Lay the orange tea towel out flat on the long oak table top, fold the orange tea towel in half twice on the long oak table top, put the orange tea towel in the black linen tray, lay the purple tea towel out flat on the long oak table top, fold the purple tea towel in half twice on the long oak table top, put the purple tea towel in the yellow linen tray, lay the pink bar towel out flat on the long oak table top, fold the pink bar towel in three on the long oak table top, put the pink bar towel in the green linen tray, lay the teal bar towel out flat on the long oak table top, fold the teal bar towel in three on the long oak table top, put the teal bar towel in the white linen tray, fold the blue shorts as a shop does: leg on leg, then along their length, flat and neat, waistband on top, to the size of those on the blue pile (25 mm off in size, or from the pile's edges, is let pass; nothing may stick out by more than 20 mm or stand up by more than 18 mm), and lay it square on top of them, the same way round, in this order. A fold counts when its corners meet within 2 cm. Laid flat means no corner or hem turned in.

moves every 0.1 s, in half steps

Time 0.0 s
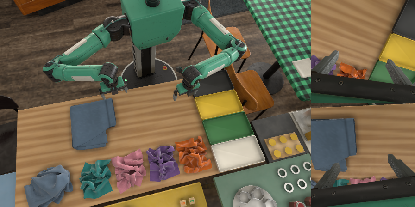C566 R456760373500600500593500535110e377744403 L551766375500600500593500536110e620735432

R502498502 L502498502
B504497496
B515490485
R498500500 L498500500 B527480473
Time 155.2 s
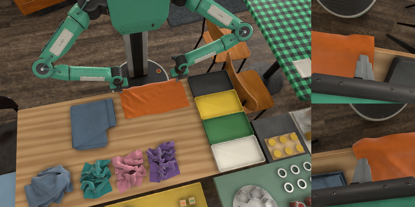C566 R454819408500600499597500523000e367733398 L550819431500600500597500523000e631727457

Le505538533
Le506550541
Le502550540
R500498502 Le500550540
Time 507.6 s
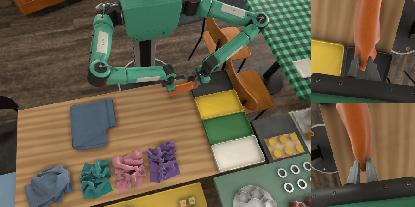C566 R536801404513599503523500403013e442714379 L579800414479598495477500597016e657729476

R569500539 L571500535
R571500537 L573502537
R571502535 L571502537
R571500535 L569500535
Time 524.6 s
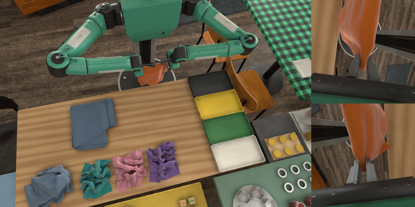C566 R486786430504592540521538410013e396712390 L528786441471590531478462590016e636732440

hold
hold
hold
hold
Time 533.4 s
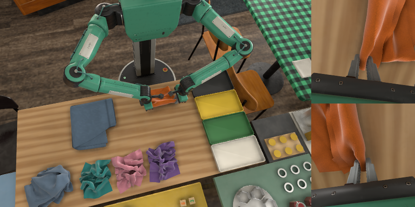C566 R502819380514599503524500403013e410725384 L545819391480598495477500597016e634741440

hold
hold
R499502506 L499502506
R499504508 L499506508
R497506510 L497508510
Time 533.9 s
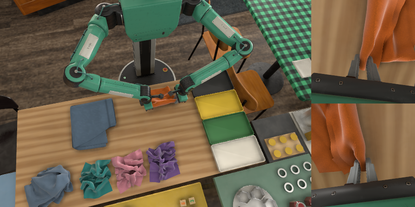C566 R502820381514599503524500403013e410725384 L545820392480598495477500597016e634742440

R497508510 L497508510
R497508508 L497508510
R497506508e506502499 L499508508
R497506510e506500499 L499506508
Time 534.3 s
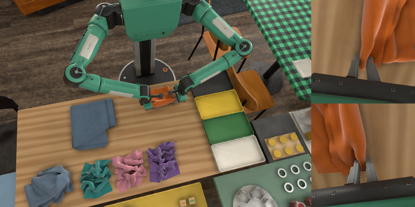C566 R502821382514599503523500403013e410726384 L545822393480598495477500597016e634743441

R497508512 L497504510
R497510514 L497504512
R497508512 L497504510
R497506508 L499502506
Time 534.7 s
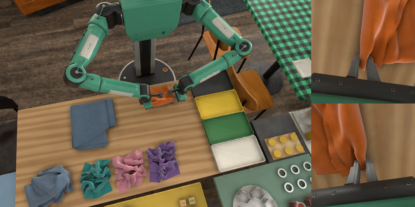C566 R501822384514599503524500403013e410726384 L544823395480598495477500597016e634744441

R498504504
hold
hold
R497502510 L497500510
R494502518 L496500518
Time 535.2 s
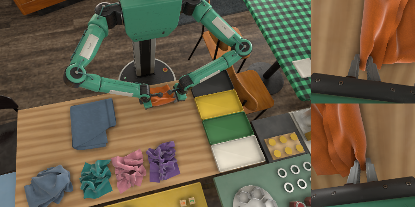C566 R501823385514599503523500403013e410726384 L544823396480598495477500597016e634744441

R494502523 L494498523
R494502523 L494498523
R494502523 L494498523
R494502523 L494498522
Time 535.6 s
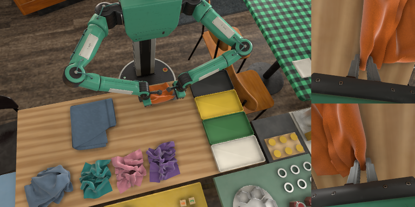C566 R500822389514599503524500403013e409727384 L543823400480598495477500597016e635744442

R494502523 L494498522
R494502523 L496500522
R494502523 L496500522
R496502524 L494498522
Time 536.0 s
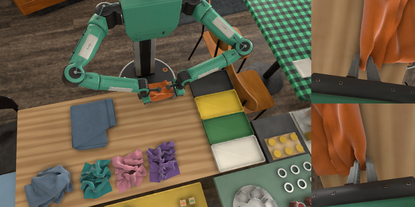C566 R499822393514599503524500403013e408727384 L542823405480598495477500597016e635745443

R494502523 L494498522
R494500523e502498498 L496498520
R494500522 L496498522e500496498
R494500522 L496498520
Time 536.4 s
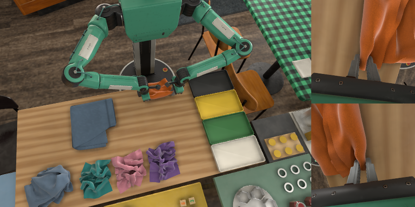C566 R498822398514599503524500403013e408727384 L541823409480598495477500597016e636746444

L495496514
L497502508
R500500502
hold
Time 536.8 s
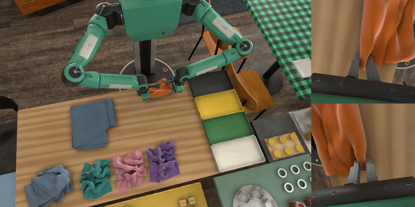C566 R498822399514599503524500403013e408726384 L540823410480598495477500597016e636745444

hold
hold
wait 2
R500500502500500500532 L500498502500500500529
hold
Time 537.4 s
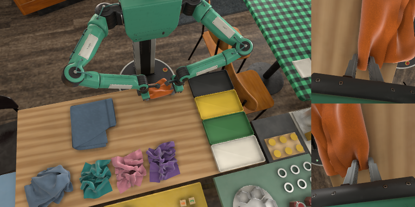C566 R498823399514599503523500403034e408726384 L540823410480598495477500597035e636745444

hold
hold
hold
hold
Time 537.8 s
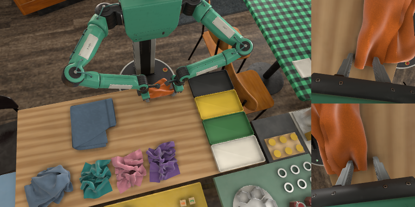C566 R498823399514599503524500403045e408726384 L540823410480598495477500597045e636745444

hold
hold
hold
R500476502 L500478502
